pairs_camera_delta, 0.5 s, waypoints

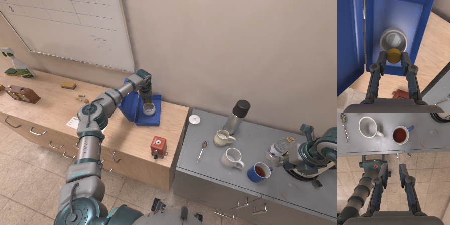R 411 185 548, 5 50 86, 95 25 -20, 23. L -135 -75 979, -2 48 87, 100 -7 6, 30. Base. Head 18 52. Camera 870, 0 -61 -79

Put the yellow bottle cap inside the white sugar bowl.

R: position x=+0 y=+0 z=+0 | L: position x=-1 y=+13 z=+29 rotation rx=+1.2 ry=-0.6 rz=-0.7 grip=-6
